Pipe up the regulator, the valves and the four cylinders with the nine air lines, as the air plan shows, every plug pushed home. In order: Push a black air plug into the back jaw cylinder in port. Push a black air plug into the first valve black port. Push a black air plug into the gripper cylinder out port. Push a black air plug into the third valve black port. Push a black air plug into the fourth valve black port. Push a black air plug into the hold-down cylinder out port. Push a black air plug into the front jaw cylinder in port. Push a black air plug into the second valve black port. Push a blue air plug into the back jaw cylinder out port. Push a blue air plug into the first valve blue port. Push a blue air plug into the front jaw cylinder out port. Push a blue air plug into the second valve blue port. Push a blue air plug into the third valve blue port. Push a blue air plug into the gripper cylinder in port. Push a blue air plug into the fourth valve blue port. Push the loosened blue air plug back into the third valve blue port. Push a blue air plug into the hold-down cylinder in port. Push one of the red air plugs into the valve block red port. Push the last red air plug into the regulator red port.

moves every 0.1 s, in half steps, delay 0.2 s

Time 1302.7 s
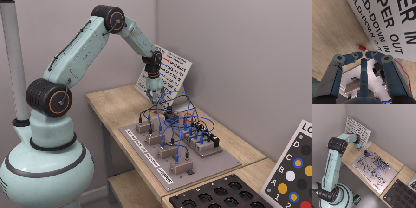C526 R499670612507600506581498442015t500483644i513507647m487507647e453553556

Rt500482502
Rt500484501
hold
hold
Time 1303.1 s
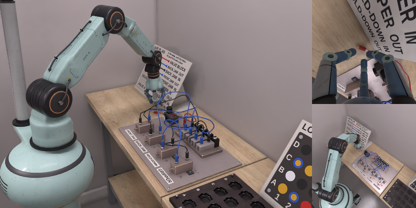C526 R499670612507600506581498442027t500465647i513507647m487508647e453553556

hold
hold
R504504496502498498500
R505508491506496497500
R509514489508496495500
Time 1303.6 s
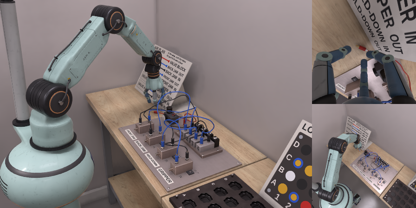C526 R499670612507600506581498442033t500457647i513507647m487508647e453553556

R511518491509494493500
R509522493511494493500
R508522495509494495500
R508524495506496497500
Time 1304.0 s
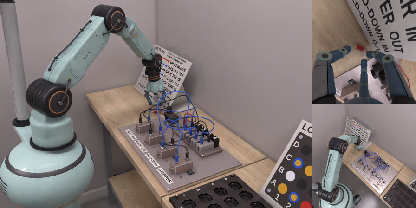C526 R501675610512598514584498445033t500457647i513508647m487508647e454552554

R508526495
R504522500
R502512502
R500506502
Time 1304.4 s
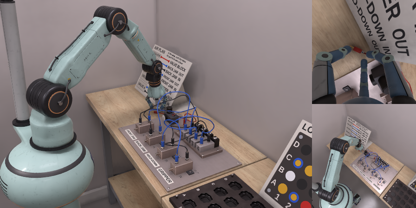C526 R503680610512598517585498447033t500457647i513508647m487508647e456555555

R500502500
hold
hold
hold
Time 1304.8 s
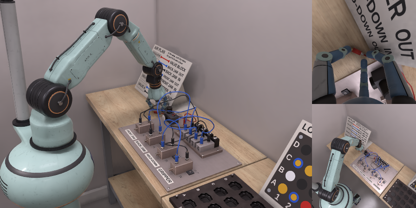C526 R503680610512598517585498447033t500457647i513508647m487508647e456555555

R500502500
R502504500
R502506502
R502506502
R500506500
R500506498
